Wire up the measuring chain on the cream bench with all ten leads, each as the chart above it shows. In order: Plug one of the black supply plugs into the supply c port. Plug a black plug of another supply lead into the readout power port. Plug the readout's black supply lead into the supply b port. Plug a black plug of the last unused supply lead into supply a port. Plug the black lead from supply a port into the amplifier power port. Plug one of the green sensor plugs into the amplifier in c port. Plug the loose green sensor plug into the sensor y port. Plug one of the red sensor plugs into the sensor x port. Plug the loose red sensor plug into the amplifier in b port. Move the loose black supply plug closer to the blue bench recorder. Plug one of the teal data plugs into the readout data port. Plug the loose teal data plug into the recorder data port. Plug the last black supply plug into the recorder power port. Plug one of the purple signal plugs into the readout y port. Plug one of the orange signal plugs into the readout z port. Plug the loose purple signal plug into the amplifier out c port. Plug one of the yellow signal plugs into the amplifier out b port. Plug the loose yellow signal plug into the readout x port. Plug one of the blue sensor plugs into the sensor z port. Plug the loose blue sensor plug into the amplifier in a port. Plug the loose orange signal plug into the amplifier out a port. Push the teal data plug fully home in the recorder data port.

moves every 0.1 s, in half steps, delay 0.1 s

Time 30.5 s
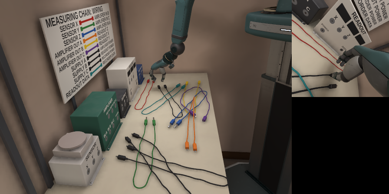C526 R507623559504598520409495541032t515524625i524570625m506571625e557489521

R505538548493510493500
R505532526498504496500
R503518510500502500500
R502506504
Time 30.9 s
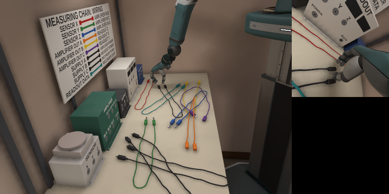C526 R508629566508598515411500546032t515524625i524570625m506571625e559497524

R500502500500500500500
R500500500
hold
hold
hold
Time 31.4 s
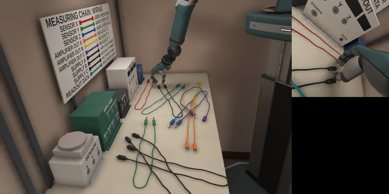C526 R508630566508598516411500546032t515524625i524570625m506571625e559497524

R500500498
hold
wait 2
R496508500t500497500i500502500m500502500
R490518501
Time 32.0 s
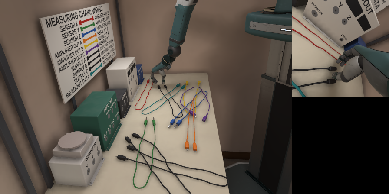C526 R508630566508598516411500546032t515524625i524570625m506571625e558498524

R488526501500498500500
R492532501
R496528500
R498520500
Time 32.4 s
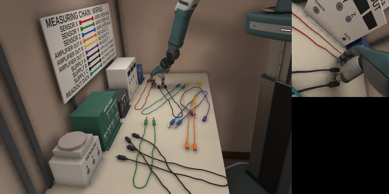C526 R506636566508598515411500545036t515521625i524572625m506573625e558504524

R500510500
hold
R502506500i500502500
Rt500507499i500496500m500495500
hold
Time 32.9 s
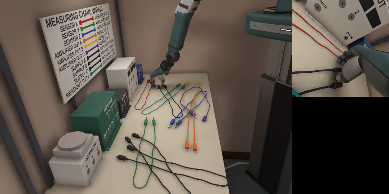C526 R506637566507598516411499545036t515521625i524571625m506573625e558505524

Rt500505500m500495500
Rt500503500i500496500m500495500
Rt500503500i500495500m500495500
Rt500504500m500495500
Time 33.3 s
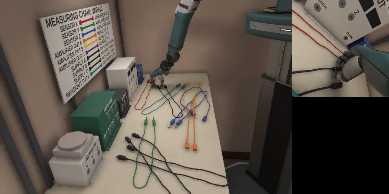C526 R505637566507598516411499545025t515528624i524569625m506566625e558505524

Rt500504500i500495500m500495500
Rt500499500i500495500m500495500
Ri500494500m500501500
Ri500494500
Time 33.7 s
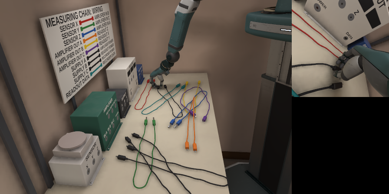C526 R505637566507598516411499545019t515529624i524565626m506561626e558505524

Ri500493500
Ri500493499
Ri500492499
Ri500492499
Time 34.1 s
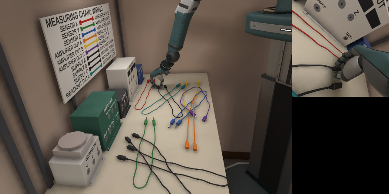C526 R505637566507598516411499545019t515528624i524560626m506563626e558505524

hold
Rt500501500i500497500m500499500
Rt502515496i498494497m500492497
Rt503529490i497488494m499486494
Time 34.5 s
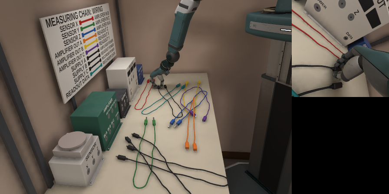C526 R505637566507598516411499545015t515528624i524554626m506563625e558505524

Rt505536483i495483491m499483491
R504506500t504534484i495482491m499485492
Rt504535484i493482492m499485493
Ri491484493
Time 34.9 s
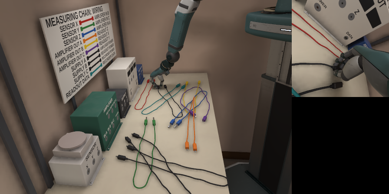C526 R506637566507598516411499545008t514532624i528551624m506559624e558505524

Ri493483492
R500500502t508535483i496481490m501486493
hold
hold
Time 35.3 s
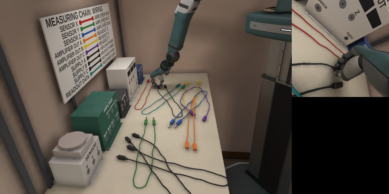C526 R506637566508599515411500545008t513532624i524553625m505558624e558505524

R500502500
R500502500
Rt503519494i497490496m500493497
Rt500501500i500500501m500499500
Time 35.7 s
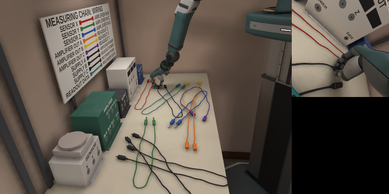C526 R506637566508598515411500545008t514532624i524553625m505558624e558505524

Rt500498500i500502500m500502500
Rt500497500i500504500m500504500
Rt501492499i501517500m500511500
Rt502491500i501518500m500511501
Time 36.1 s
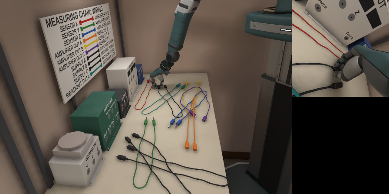C526 R505637566508599515411500545015t513528624i524555625m505562624e558505524

Rt502496500i501519499m501506500
Ri499513499m501501500
R500502500t500502500i499508499
R500504496i499504500
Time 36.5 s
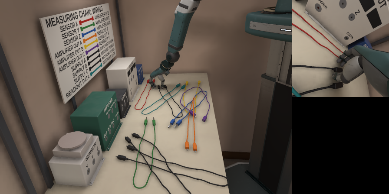C526 R505637566508598515411500545035t515523624i524575624m506570625e558505524

Rt500505500i500500501m500496500
Rt501504501i501498502
R500504498i501497501m500496500
R502504498500498498500t500504501i501497501m500496501
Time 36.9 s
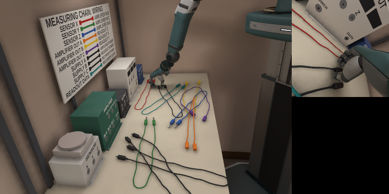C526 R505637565507599516411499545029t515527624i523575625m506566625e558505524

Rt500505500i500496501m500496501
Rt500506499i500496500m500495500
Rt500506500i500494500m500494500
Rt500501500i500494500m500499500
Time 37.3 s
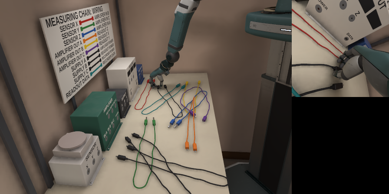C526 R505637565507598516411499545023t515531625i523574626m506562626e558505524

Ri500494500
Ri500493499
Ri500493499
Ri500494499
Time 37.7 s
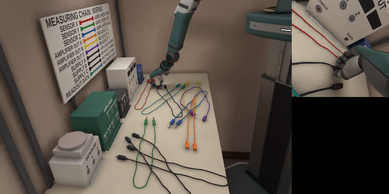C526 R505637565507598516410499545019t515531625i523568625m506562626e558505523

Ri500495500
hold
Ri500496500
Ri500495500
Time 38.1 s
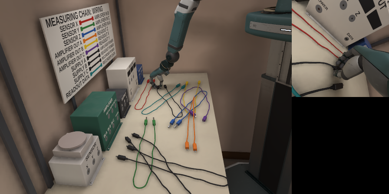C526 R505637565507598516410499545017t515531625i523564625m506562626e558505523

Ri500495500
Ri500495500
Ri500494499
Ri500494499
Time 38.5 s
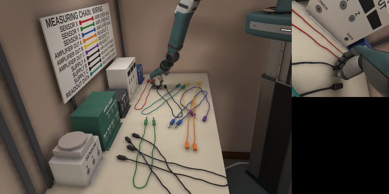C526 R505637565507598516410499545014t515531625i524558626m506562626e558505523

Ri500494500
Rt501508498i500498499m500496498
Rt502523492i498492496m500489495
Rt504535484i497486493m499484492
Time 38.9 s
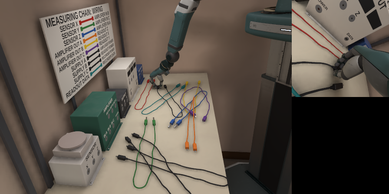C526 R505637565507598516410500545010t515533624i524556625m506560625e558505524

Rt505537481i496482491m499483491
Rt504535482m499483491
Ri497481491
Rm497484492
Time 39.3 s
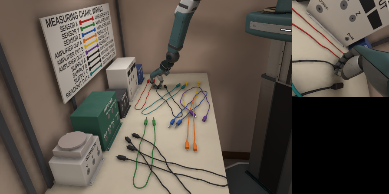C526 R505637565508598516410500545007t515535624i524556625m510559624e558505524

R502506500t505535482
Rt507536482i492486494
Rt508536482m496481491
R500500500i493486494
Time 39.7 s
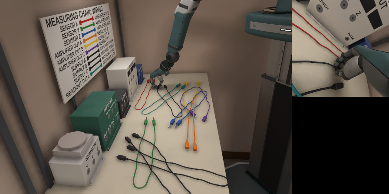C526 R505637565508598516410500544005t509537623i524553624m509559625e558505523

hold
Ri497483493
hold
R500500500
